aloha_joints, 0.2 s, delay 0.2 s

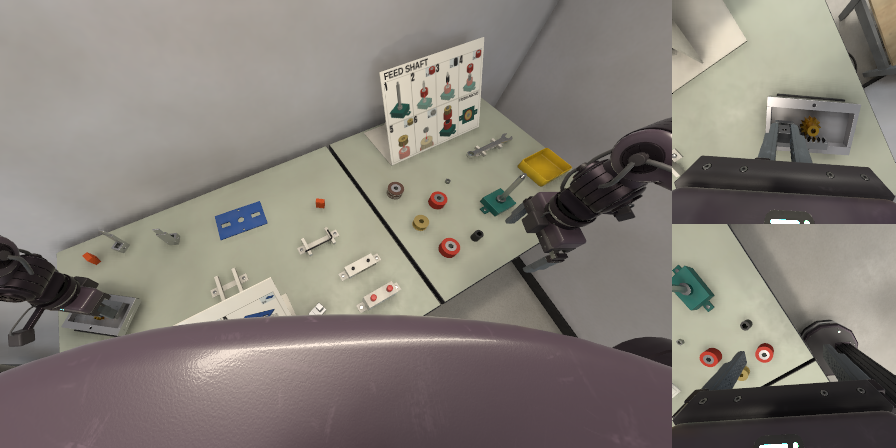R joints 121 88 -132 113 -79 -4 -156, 361 -421 193, 0 0 -100, -100 0 0, 110. L joints 84 98 -121 94 -59 -3 78, 243 559 69, -11 2 -99, 14 99 0, 16. Torso joints 852. Base. Camera 120 0 725, 48 -1 -88, -1 -100 0
[1.463, 1.713, -2.114, 1.647, -1.022, -0.059, 1.353, 0.14, 2.107, 1.543, -2.309, 1.972, -1.377, -0.065, -2.720, 1.00, 0.852, 0.000, 0.000, 0.000]

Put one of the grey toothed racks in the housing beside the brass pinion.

[1.454, 1.695, -2.125, 1.635, -1.005, -0.051, 1.359, 0.00, 2.107, 1.543, -2.310, 1.971, -1.377, -0.065, -2.721, 1.00, 0.852, 0.000, 0.000, -0.001]
